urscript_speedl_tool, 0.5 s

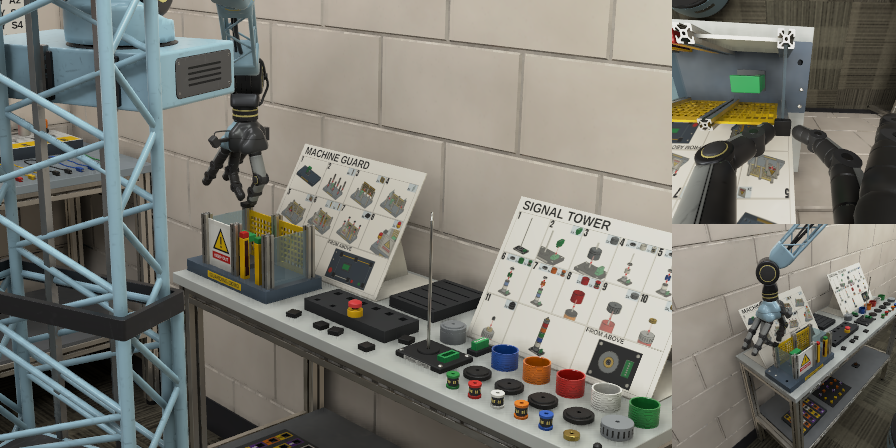R -210 625 2445, -1 100 2, -64 -2 76, 22, tips 0 -24 176, 30 122 160, 0 21 178, -30 124 158. Camera 802, 0 28 96, 100 0 0

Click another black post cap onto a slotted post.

speedl(in_tool([0.017, -0.061, -0.048, 0.00, 0.00, 0.00]), a=5)
rq_move(227)
set_thumb([0.000, 0.008, -0.001])
set_index([0.000, 0.004, -0.005])
set_middle([0.000, -0.002, 0.000])
set_ring([0.000, 0.002, -0.001])
